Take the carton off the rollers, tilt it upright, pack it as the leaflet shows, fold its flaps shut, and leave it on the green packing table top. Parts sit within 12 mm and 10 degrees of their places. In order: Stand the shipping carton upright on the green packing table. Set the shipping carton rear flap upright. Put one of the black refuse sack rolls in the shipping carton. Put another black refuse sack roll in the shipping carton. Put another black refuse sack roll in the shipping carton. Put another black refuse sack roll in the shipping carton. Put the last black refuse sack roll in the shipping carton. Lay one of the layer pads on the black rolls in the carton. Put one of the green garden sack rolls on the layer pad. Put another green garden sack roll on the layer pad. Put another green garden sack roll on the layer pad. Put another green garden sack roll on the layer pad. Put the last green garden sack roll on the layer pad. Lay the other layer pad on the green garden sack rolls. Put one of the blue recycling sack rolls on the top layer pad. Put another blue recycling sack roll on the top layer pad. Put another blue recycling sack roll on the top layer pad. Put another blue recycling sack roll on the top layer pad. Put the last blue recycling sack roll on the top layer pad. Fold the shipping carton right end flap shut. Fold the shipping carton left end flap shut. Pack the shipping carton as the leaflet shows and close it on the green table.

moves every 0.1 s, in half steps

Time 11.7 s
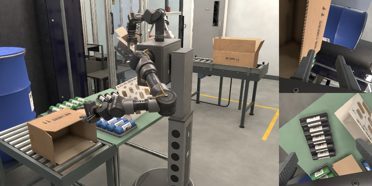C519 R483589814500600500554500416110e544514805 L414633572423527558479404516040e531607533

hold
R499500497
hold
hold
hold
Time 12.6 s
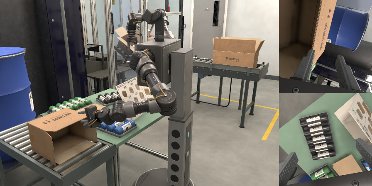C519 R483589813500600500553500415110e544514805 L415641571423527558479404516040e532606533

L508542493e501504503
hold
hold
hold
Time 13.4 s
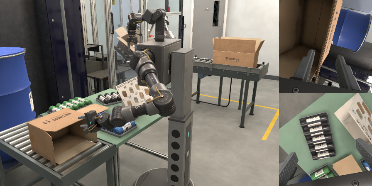C519 R483589813500600500553500415110e545514805 L412647573423527558479404516040e527607532

L439520542
L440520543
L446516539
L460512530
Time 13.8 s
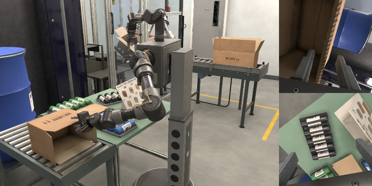C519 R483589813500600500553500415110e544514805 L400651581423527558479404516040e514613531

L473508520
L486506511
hold
hold
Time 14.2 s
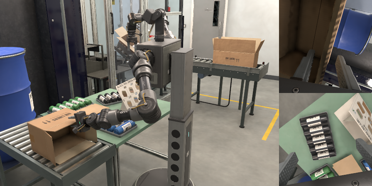C519 R483589813500600500553500415110e544514805 L396653584423527558478404516040e510615532

L503500499500500500460
hold
hold
hold
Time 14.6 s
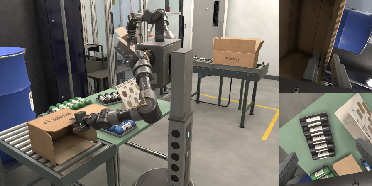C519 R483589813500600500553500415110e544514805 L397653584423527558478404516015e510615532

hold
hold
L500498500
hold
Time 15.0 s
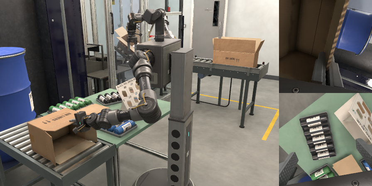C519 R483589813500600500553500415110e544514805 L397653584423527558478404516003e510615532

hold
L486482511492500489500
L473464520482500476500
L462452529477502469500e410420460
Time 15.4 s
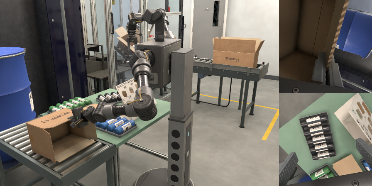C519 R483589813500600500553500415110e544514805 L394649586425536555471407521003e505610528

L461452532477502469500
L457452535477502469500
L454452536475502468500
L453454535476502467500
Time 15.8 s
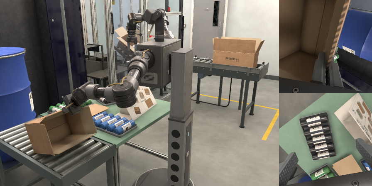C519 R483589813500600500553500415110e544514805 L384639593438564547449423538003e481591524

L452458537475500468500
L451464539475500468500
L448466540475500468500
L446468539475500468500
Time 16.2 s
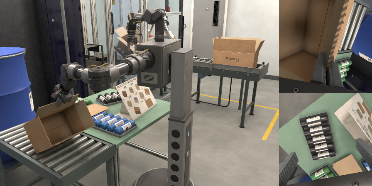C519 R483589813500600500553500415110e544514805 L374632601456583534434444550003e452574532

L446468539475500468500
L446472541475500468500e381416608
L445476543475500468500e390418623
L443480542474500470500e401424637
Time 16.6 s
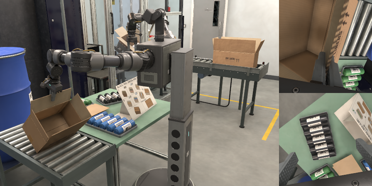C519 R483589813500600500553500415110e544514805 L363627609477595519424470558003e428557553

L445486543474500470500
L446484541474500470500
L448478540476500471500e434458688
L462454529482502481500e463456655
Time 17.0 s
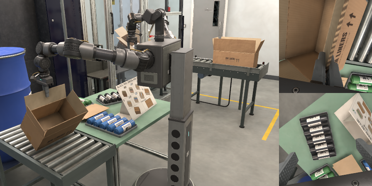C519 R483589813500600500553500415110e545514805 L354624616496600505421494561003e411547587

L479432512488508492500e492448602
L495438496494520499500e506454545
L504460482497532501500
L506482478500538500500
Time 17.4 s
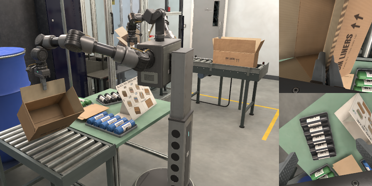C519 R483589814500600500553500415110e544514805 L352613617500600500432500573003e411538600

L503492479500540500500
L501500483500540500500
L502500486500540500500
L508500484500540500500
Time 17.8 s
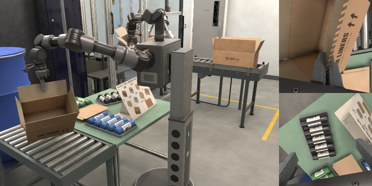C519 R483589814500600500553500415110e544514805 L352613613500600500455500589003e412536598

L508500482500538500500
L507500481500538500500
L504502482500540500500
L504502482500540500500
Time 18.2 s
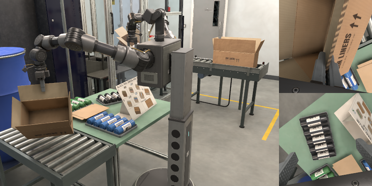C519 R483589813500600500553500415110e544514805 L353613610500600500479500598003e413535594

L506502483500540500500
L506500483500540500500
L506500483500540500500
L506500483500538500500
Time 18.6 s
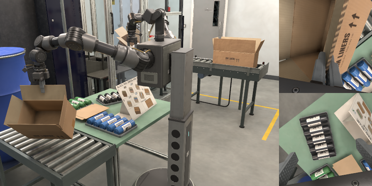C519 R483589813500600500553500415110e544514805 L354614606500600500511500599003e414534592

L504502482500538500500
L504502482500540500500
L504502482500540500500
L506500483500538500500
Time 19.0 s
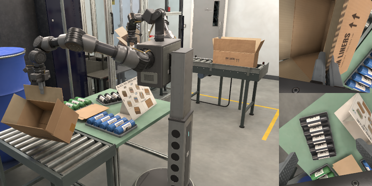C519 R483589813500600500553500415110e544514805 L355615602500600500538500592003e415535588

L506500483500540500500
L506502483500540500500
L506502483500540500500
L506502483500540500500
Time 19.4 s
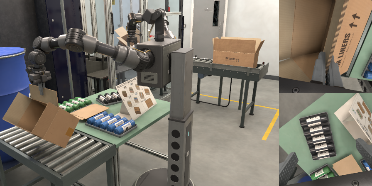C519 R483589813500600500553500415110e544514805 L356615599500600500563500577003e416535586

L506502483499540502500
L506502483499538502500
L506500483500540500500
L504500482500540500500
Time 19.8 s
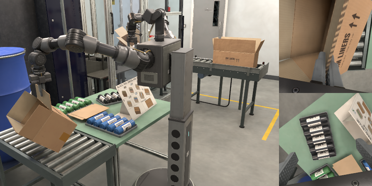C519 R483589813500600500553500415110e544514805 L357616595500600500583500556003e417536582

L504502482500540500500
L506502483500540500500
L505500485500538500500
L503500488500524500500
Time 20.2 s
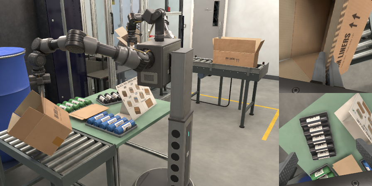C519 R483589813500600500553500415110e544514805 L357616592500600500595500532003e418536580

hold
hold
L501498503500500500500
hold
R502496501 L502494501
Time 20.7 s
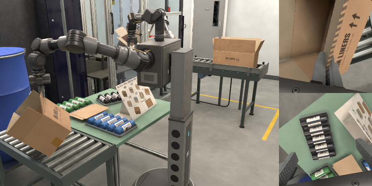C519 R483589813500600500553500415110e544514805 L357616592500600500595500530003e418537579

R502486501e500488500 L501484498e500490500
R500470500e500470500 L500468500e498474499
R500454500e500454500 L500454500e500458500
R503444499e499448497 L502444501e501448503
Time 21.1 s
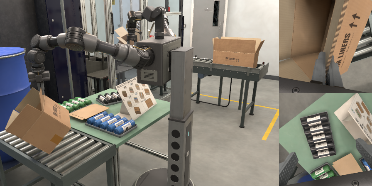C519 R483585813500600500553500415110e544509805 L357612592500600500595500530003e418532579

R503444499e500450496 L503442499e501448503
R500450500e499454497 L502446501e501452503
R500460500e500458500 L500456500e500458500
R500458500e500456500 L499456502e500456500
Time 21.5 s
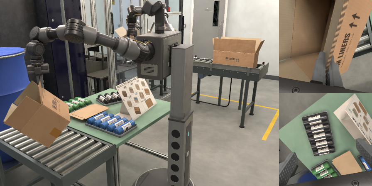C519 R483573813500600500553500415110e544499804 L358600592500600500595500530003e418522580

R500456500e500456500 L500456500e500456500
R502456501e500458500 L500456500e500456500
R503466499e500462504 L503464499e499462497
R502482501e500474504 L502480501e497474496
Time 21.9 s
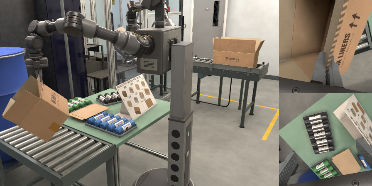C519 R483565813500600500553500415110e544490804 L357593592500600500595500530003e418514579

hold
L500500500
hold
L500496500
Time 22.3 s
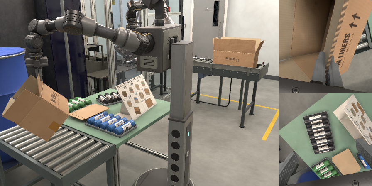C519 R483564814500600500554500416110e544489805 L357592592500600500595500530003e418512579

hold
R503498499 B500500499
B499500492
B497500480
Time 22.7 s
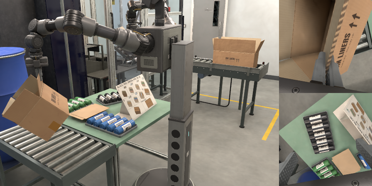C519 R484564814500600500553500415110e545489805 L357592592500600500595500530003e417512580

R504500502 L500498504500502500500 B496500466
B495500454
R508500506 L504494506 B493500443
L504494506 B491500434
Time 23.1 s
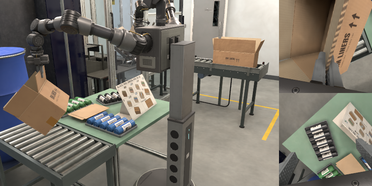C519 R500564818500600500544500410110e564489802 L352592611500600500598500520003e410512595

B491501427
B491501422
L500498500 B490501419
R503500499 B490501419
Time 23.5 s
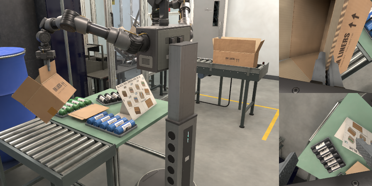C519 R542564822500600500522500402110e597489793 L349592656500600500600500496003e401512624

B490501420
B491501425
B491501430
R499498497 B492501439
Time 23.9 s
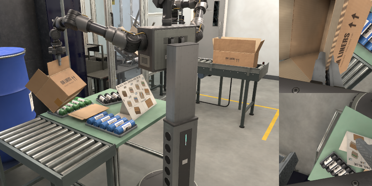C519 R580564816500600500500500400110e627489776 L355591697500600500597500474003e399512654

B494500449
L498500495 B495500460
R496498500 B497500472
R495500502 L497500496 B498500485
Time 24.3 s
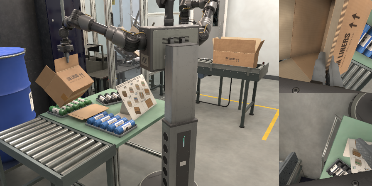C519 R600564810500600500488500401110e642489764 L362592718500600500593500463003e400512670

R496500500 L497500496 B501500492
R496500500 L497500496 B504500487
B508500473
R503500504 L502498505 B512500458
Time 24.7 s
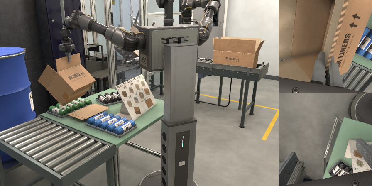C519 R605563808500600501484501401110e645489761 L363592726500600500591500459003e400512678

B517499446
R511504505 L508496511 B520499436
R507504503 B522499428
L503498504 B523498423
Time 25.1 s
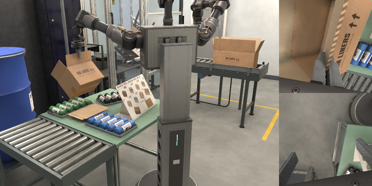C519 R629564805500600500467500406110e660489751 L377592767500600500582500443003e404512711

B524498420
R502498496 B524498421
B524498424
B522499430
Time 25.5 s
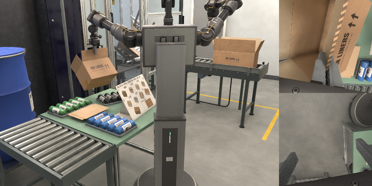C519 R657564793500600500447500415110e676489734 L403592812500600500568500427003e418512752

B520499436
B516499446
L496498494 B513499457
R495496496 B508500473
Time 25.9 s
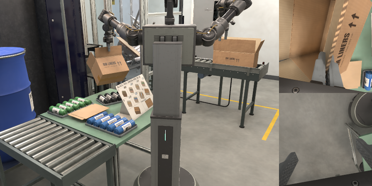C519 R676564782500600500434500425110e685489720 L429592841500600500555500417003e433512779

R495496497 L494496493 B504500488
L492498494
R494498499
hold
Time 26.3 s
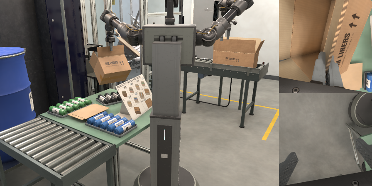C519 R678564780500600500432500427110e685489718 L431592844500600500553500415003e435512782

hold
hold
hold
hold
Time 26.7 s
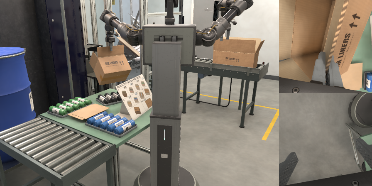C519 R678564780500600500432500426110e685489718 L431592844500600500553500415003e435512782

hold
hold
hold
L493526497
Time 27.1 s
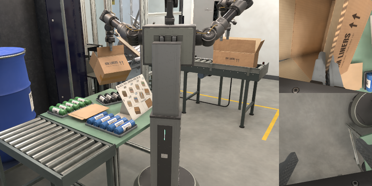C519 R678564780500600500432500426110e685489718 L431592844500600500553500415003e435512782

L481550498502498501500
L466554515508496506500e476548500
L455538541516498512500e484548506
L451522557520500514500e497538512
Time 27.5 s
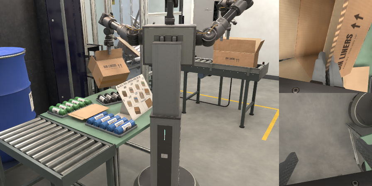C519 R678564780500600500432500426110e685489718 L425601847496600505554506416003e431520783

L453512564522500515500e501532512
L460510563523500513500e502534514
L464514558521500512500e504536515
L467520551517500510500e507534514
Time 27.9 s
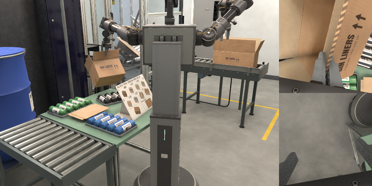C519 R678564780500600500432500426110e685489718 L417604859488597519553522418003e432527786

L470526546515500511500e508534515
L472532540512500508500
L476534537510500507500
L479534536510500507500
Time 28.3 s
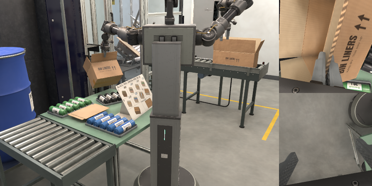C519 R678564780500600500432500426110e685489718 L411610867483595526552531420003e435534790

L479534535512500508500
L479534535512500508500
L479532532510500507500
L486520520
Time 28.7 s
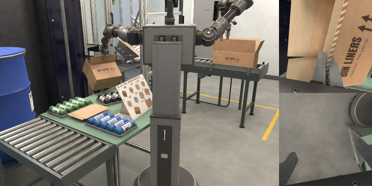C519 R678564780500600500432500426110e685489718 L406618874479592533550539423003e439542793

L494506508
hold
hold
hold
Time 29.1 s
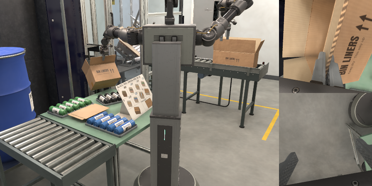C519 R678564780500600500432500426110e685489718 L406619876478591534550540423003e440543794

hold
hold
hold
hold
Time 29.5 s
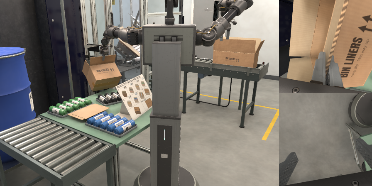C519 R678564780500600500432500426110e685489718 L406619876478592534550540423003e440543794

hold
hold
hold
hold
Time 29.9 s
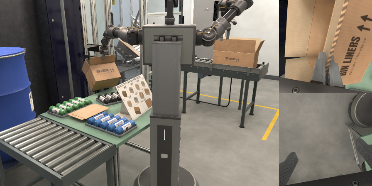C519 R678564780500600500432500426110e685489718 L406619876478591534550540423003e440543794

hold
L510506489
L518514480
L516520481
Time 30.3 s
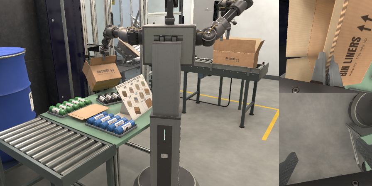C519 R678564780500600500432500426110e685489718 L407621874477591534550541424003e437542792

L508526488
L505528489e486518491
L511526485e481516484
Re502502501 L523518469496500498500e467502476
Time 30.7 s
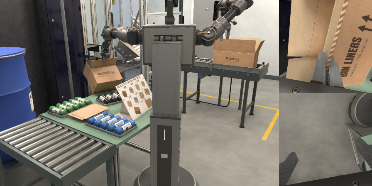C519 R678564780500600500432500426110e686488718 L409625872478591534550540423003e433545789

L532514451494502495500e460492468
L538518438491502496500e460492464
L539526435490502493500
L542536434490500493500
